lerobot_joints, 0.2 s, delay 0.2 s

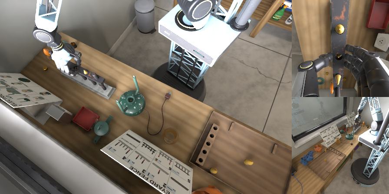R joints 27 40 -8 103 13 37 -57, 632 -366 191, 6 2 -100, 97 23 6, 32, tips 0 -34 175, 30 21 178, 0 21 178, -30 22 178. Torso joints 604. Base. Camera 681 312 974, -22 -28 -93, -68 73 -6
{"j1.pos": 27.5, "j2.pos": 39.6, "j3.pos": -8.2, "j4.pos": 102.5, "j5.pos": 13.0, "j6.pos": 36.7, "j7.pos": -57.1, "grip.pos": 21, "thumb_x.pos": 0.0, "thumb_y.pos": -33.8, "thumb_z.pos": 174.9, "index_x.pos": 30.3, "index_y.pos": 20.8, "index_z.pos": 177.8, "middle_x.pos": 0.0, "middle_y.pos": 21.1, "middle_z.pos": 177.7, "ring_x.pos": -30.3, "ring_y.pos": 21.6, "ring_z.pos": 178.4, "t1.pos": 604.3, "forward.pos": 0.0, "left.pos": 0.0, "turn_left.pos": 0.0}

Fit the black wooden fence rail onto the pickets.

{"j1.pos": 27.6, "j2.pos": 40.4, "j3.pos": -7.9, "j4.pos": 102.7, "j5.pos": 13.2, "j6.pos": 35.6, "j7.pos": -57.2, "grip.pos": 11, "thumb_x.pos": 0.0, "thumb_y.pos": -10.6, "thumb_z.pos": 167.7, "index_x.pos": 30.3, "index_y.pos": 8.9, "index_z.pos": 173.8, "middle_x.pos": 0.0, "middle_y.pos": 7.1, "middle_z.pos": 172.7, "ring_x.pos": -30.3, "ring_y.pos": 11.6, "ring_z.pos": 175.5, "t1.pos": 604.3, "forward.pos": 0.0, "left.pos": 0.0, "turn_left.pos": 0.0}
